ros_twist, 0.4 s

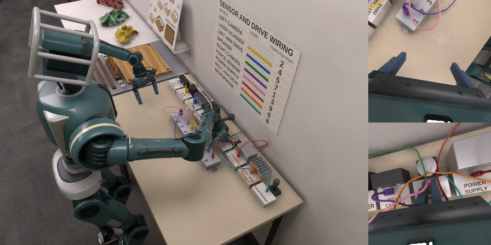R 636 -109 59, 50 -1 -87, -1 -100 1, 9. L 391 261 143, 9 -40 -91, -91 -40 9, 110. Base. Camera -12 -936 1167, 33 64 -70, 89 -46 0

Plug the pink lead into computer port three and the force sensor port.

right_twist: {linear: {x: -0.002, y: -0.001, z: 0.017}, angular: {x: 0.00, y: 0.00, z: 0.00}}
right_gripper: {position: 0.000}
left_twist: {linear: {x: 0.000, y: 0.000, z: 0.000}, angular: {x: 0.00, y: 0.00, z: 0.00}}
left_gripper: {position: 0.110}
cmd_vel: {linear: {x: 0.000, y: 0.000}, angular: {z: 0.000}}
